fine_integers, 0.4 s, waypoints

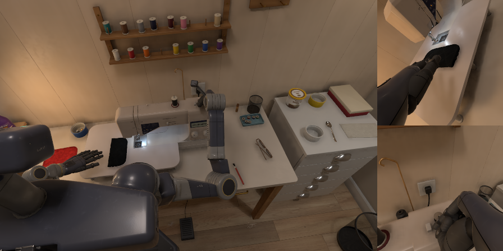R 535 -451 1052, 35 46 -82, 78 -62 -2, 0, tips 21 44 80, 17 47 124, 6 43 74, -10 40 66, -22 39 59. L 363 123 842, 15 -7 -99, -70 70 -15, 29, tips 56 -104 74, 27 -144 97, 4 -153 101, -18 -145 98, -40 -123 85. Base. Camera -173 -343 1749, 64 -5 -77, -12 -99 -4
53451,-45112,105195,-24860,-11908,-7796,0,2112,4372,8036,1745,4696,12426,575,4312,7414,-990,4000,6615,-2232,3873,5938,36343,12282,84240,-11699,27928,-1849,2941,5573,-10402,7419,2673,-14369,9700,436,-15317,10150,-1754,-14499,9757,-3972,-12260,8516,0,0,0

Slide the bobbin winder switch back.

53472,-44932,105215,-24859,-11907,-7792,0,2091,4374,8051,1719,4794,12539,574,4312,7405,-992,4000,6606,-2230,3874,5930,36355,12291,84232,-11700,27931,-1862,2920,5585,-10420,7433,2689,-14316,9765,438,-15320,10144,-1769,-14465,9795,-3969,-12249,8529,7,1,2
